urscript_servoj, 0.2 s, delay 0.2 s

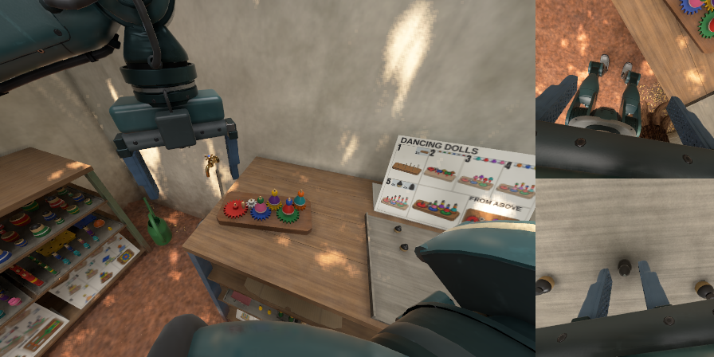R joints 73 124 -114 86 105 -53 -11, 52 -682 40, 0 0 -100, -56 -83 0, 34. L joints 110 12 -75 97 -67 106 -89, 352 -14 377, 0 0 -100, 0 -100 0, 110. Torso joints 470. Base. Camera 109 -33 550, 72 -30 -62, -39 -92 0
servoj([1.2816, 2.1721, -1.9963, 1.5023, 1.8281, -0.9287, -0.1926]) # right
rq_move(176) # right
servoj([1.9204, 0.2034, -1.3058, 1.6846, -1.1772, 1.8466, -1.5582]) # left
rq_move(0) # left
set_torso([0.470])
set_base([0.000, 0.000, 0.0000])

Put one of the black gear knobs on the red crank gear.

servoj([1.3309, 2.1428, -2.0685, 1.4724, 1.8170, -0.8950, -0.1901]) # right
servoj([1.9213, 0.2030, -1.3054, 1.6835, -1.1765, 1.8476, -1.5585]) # left
